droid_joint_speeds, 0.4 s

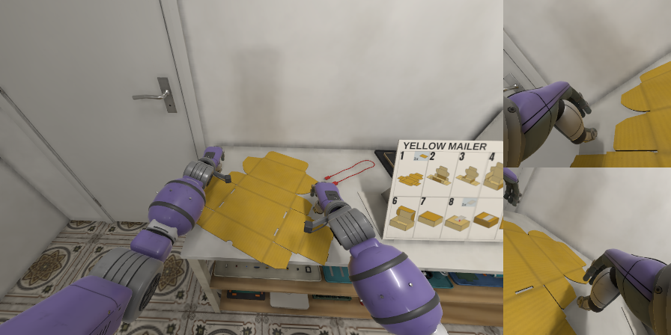R joints 36 23 -22 104 -6 -49 35, 581 -171 815, 42 0 -91, 91 0 42, 32, tips 15 23 124, 21 70 125, 4 71 125, -12 71 122. L joints 62 8 -16 59 -5 -27 23, 743 175 816, 50 0 -87, -87 -1 -50, 31, tips 15 -24 124, 21 -70 125, 4 -70 125, -13 -72 122. Torso joints 425. Base. Camera 172 6 1314, 74 6 -67, 8 -100 0

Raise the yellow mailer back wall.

[-0.03, -0.07, 0.00, -0.25, -0.10, 0.24, 0.03, 0.65, 0.000, 0.000, 0.000, 0.000, 0.000, 0.000, 0.000, 0.000, 0.000, 0.000, 0.000, 0.000, 0.07, -0.11, 0.08, -0.40, -0.18, 0.30, 0.06, 0.66, 0.000, 0.000, 0.000, 0.000, 0.000, 0.000, 0.000, 0.000, 0.000, 0.000, 0.000, 0.000, 0.000, 0.000, 0.000, 0.000]
